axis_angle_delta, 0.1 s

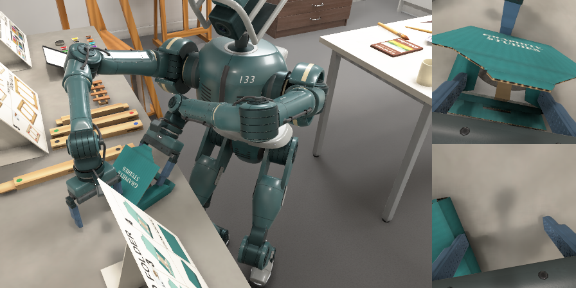R 547 -159 31, 1 -1 -100, 96 -29 1, 109. L 380 -124 42, 66 -19 -73, -28 -96 0, 104. Base. Camera 1035 414 761, -72 -35 -60, -44 90 0

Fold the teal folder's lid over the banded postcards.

right position: -0.2 0.1 -0.2; rotation: 0.18 0.68 0.71 0.7; gripper: 11.0
left position: 0.2 0.0 -0.7; rotation: 0.57 0.82 0.07 0.7; gripper: 10.4
base: 0.0 0.0 0.0
